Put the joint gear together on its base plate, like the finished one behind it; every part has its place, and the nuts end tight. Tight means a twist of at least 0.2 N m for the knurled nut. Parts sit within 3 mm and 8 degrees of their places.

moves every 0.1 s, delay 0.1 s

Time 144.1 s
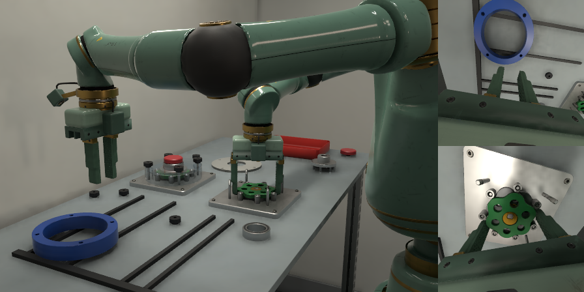C514 R523589497500600501600500499089e560523558 L450563440500600500553500585027e501508390

hold
hold
hold
hold
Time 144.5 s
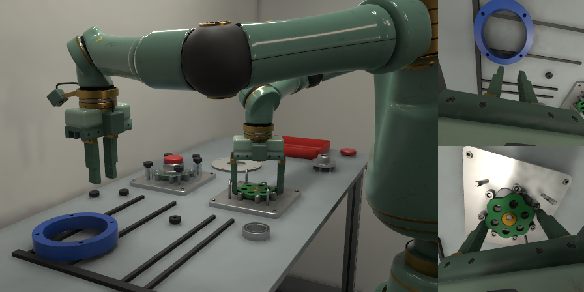C514 R523589497500600501600500499093e561523558 L450563440500600500553500585027e501508390

hold
hold
R499494501
R499487501
R500477500
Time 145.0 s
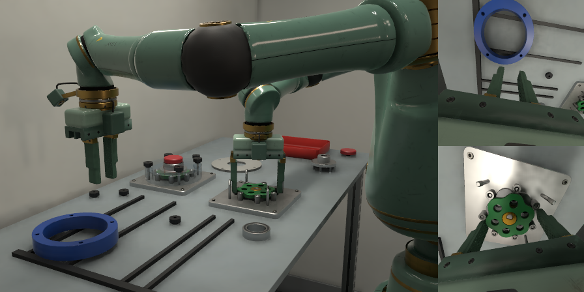C514 R523586498500600501600500499093e560521558 L450563440500600500553500585027e501508390

R503470501
R508469509
R515473517
R522484526e516494530
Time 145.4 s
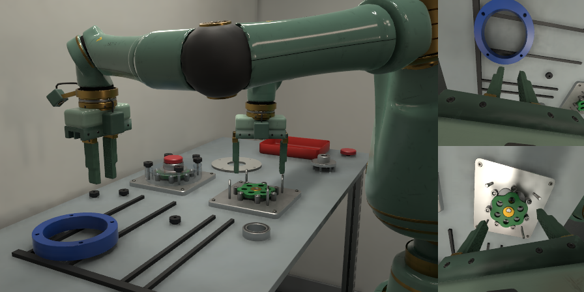C514 R526574501500600501600500499093e561514564 L450563440500600500553500585027e501508390

R528494533500499499500
R530499536500498499500
R530499537
R530500537
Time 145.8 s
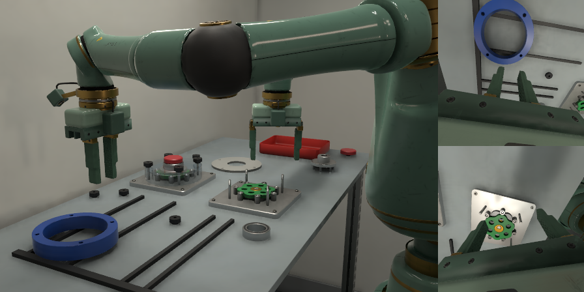C514 R537572516500600501600500500093e572513579 L450563440500600500553500585027e501508390

R531501536500499499461
R531501535
R529500535500499500500
R528500535e541497525
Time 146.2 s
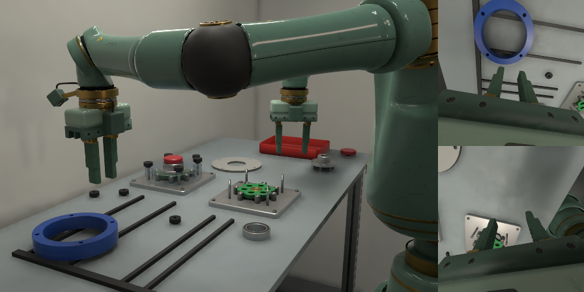C514 R550572531500600500600500502054e587511593 L450563440500600500553500585027e501508390

R529500536501499499500
R530500536
R530500536500499499500
R530501536
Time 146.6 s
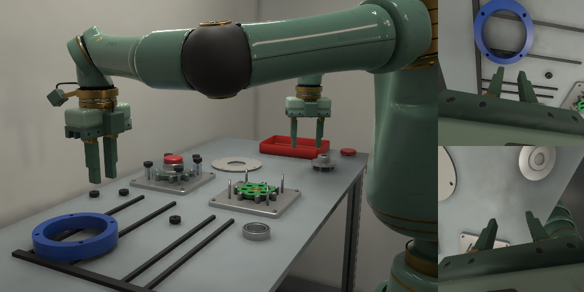C514 R562572546500600500600500503054e607508602 L450563440500600500553500585027e501508390

R529501534500499500500
R528501532501499500500
R525503530501499499500
R518510522
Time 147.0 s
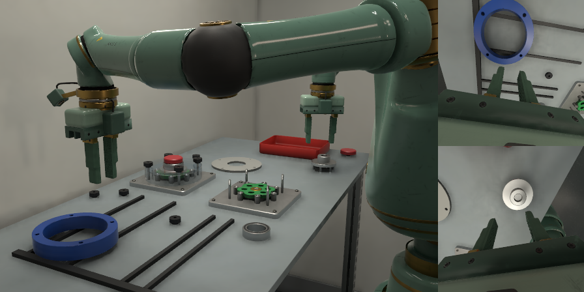C514 R573573560500600501600500505054e629505605 L450563440500600500553500585027e501508390

R511518512
R504518505
R501514501
R501507499
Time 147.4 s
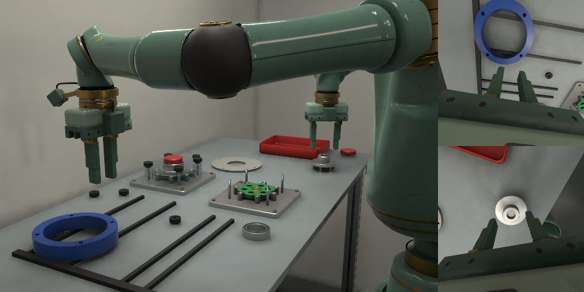C514 R576580564501600501600499505054e632507605 L450563440500600500553500585027e501508390

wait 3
R500500500
hold
R499500500
hold
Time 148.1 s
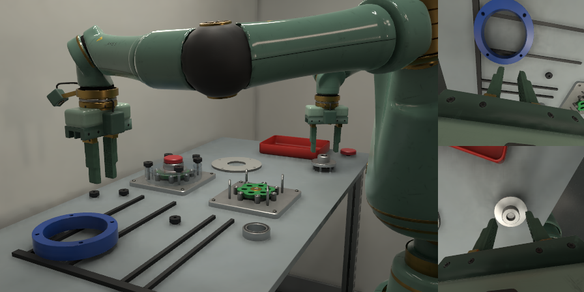C514 R576581564501600501600499505054e632508605 L450563440500600500553500585027e501508390

hold
hold
R500501500
R501504499
R501507499
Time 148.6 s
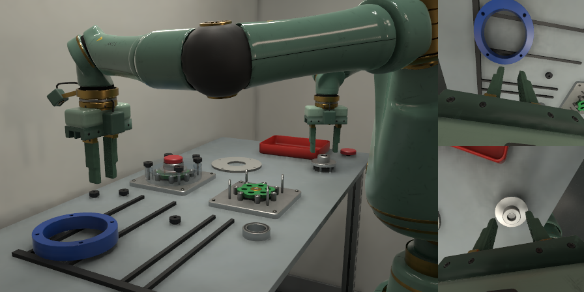C514 R576582564501600501600499505054e632508605 L450563440500600500553500585027e501508390

R501509499
R501509500
R500508500
R500506500
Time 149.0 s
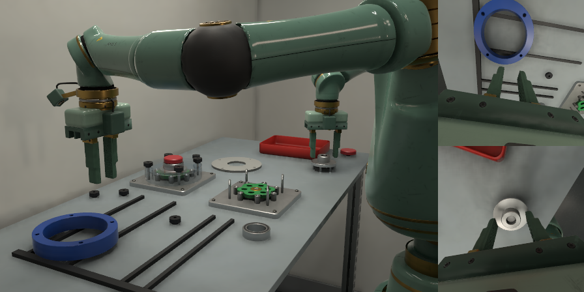C514 R576586563501600501600499505054e631510605 L450563440500600500553500585027e501508390

R501505500
hold
hold
hold
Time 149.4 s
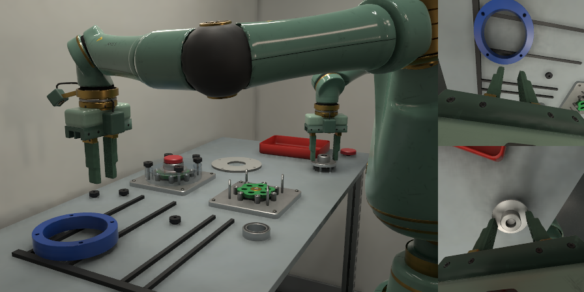C514 R576587564501600501600499505054e631510605 L450563440500600500553500585027e501508390

R500500500500500500460
R500500500500500500460
R500499499500500500463
hold
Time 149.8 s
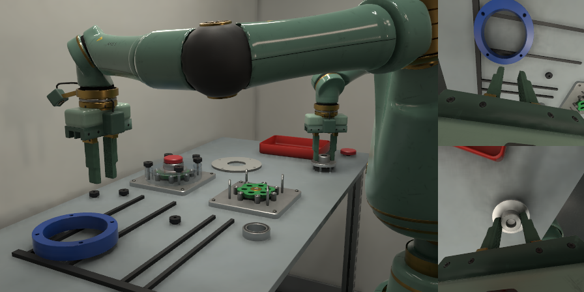C514 R576587563501600501600499505036e631510605 L450563440500600500553500585027e501508390

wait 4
R501499500
hold
hold
hold
R500496500
R500492500
R501488500
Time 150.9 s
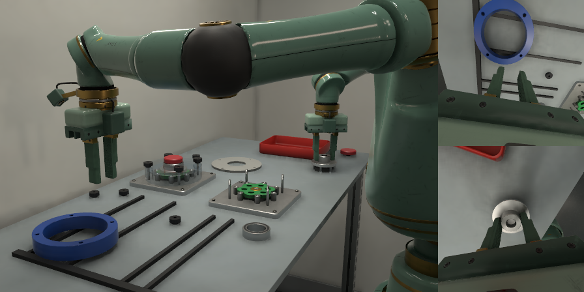C514 R576586563501600501600499505036e631510605 L450563440500600500553500585027e501508390

R501485500
R500480500
R500477500
R499474498
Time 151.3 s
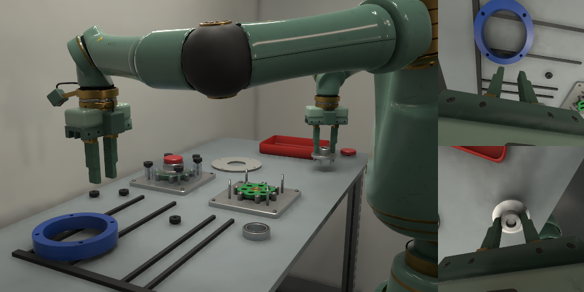C514 R576579564500600501600499505036e633506605 L450563440500600500553500585027e501508390

R497473495
R491479489
R484488482
R481495478500499500500
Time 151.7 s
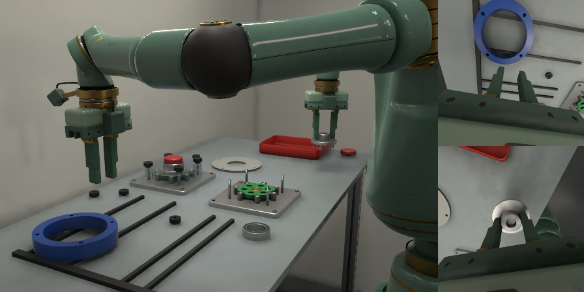C514 R574569560501600501600499505036e626504605 L450563440500600500553500585027e501508390

R480498477
R480499476
R481498477
R481499476
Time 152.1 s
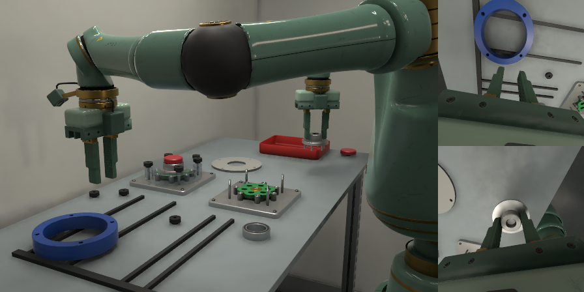C514 R565569550501600501600499505036e611506603 L450563440500600500553500585027e501508390

R480500476
R480500475
R480499475
R481499476
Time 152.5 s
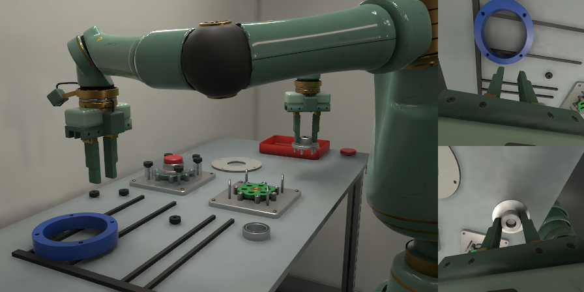C514 R556569540501600501600499505036e596508598 L450563440500600500553500585027e501508390

R481499476
R481499476
R481500476
R481500477
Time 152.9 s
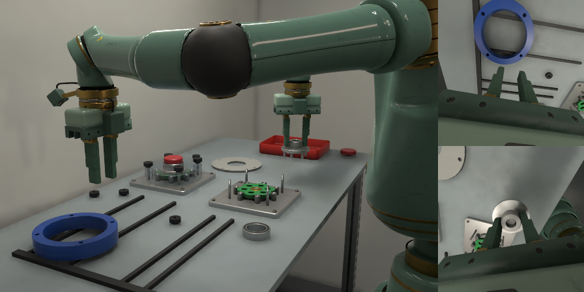C514 R548569530501600501600499506036e583510590 L450563440500600500553500585027e501508390

R481500476
R481499477500499501500
R481498477
R481498476
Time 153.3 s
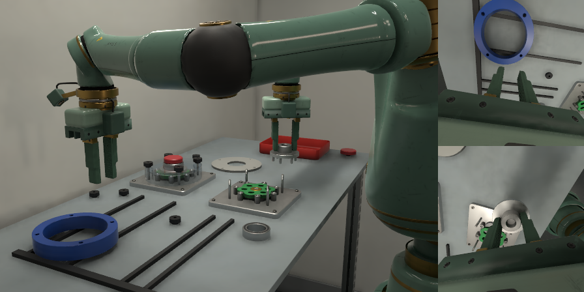C514 R540569520501600501600499506036e573510582 L450563440500600500553500585027e501508390

R480499475
R480499476
R480499477
R480499477
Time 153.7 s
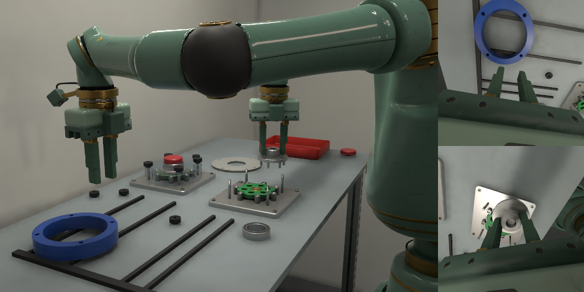C514 R531569509501600501600499506036e564510571 L450563440500600500553500585027e501508390

R481500477
R485506481
R490513486
R495517493
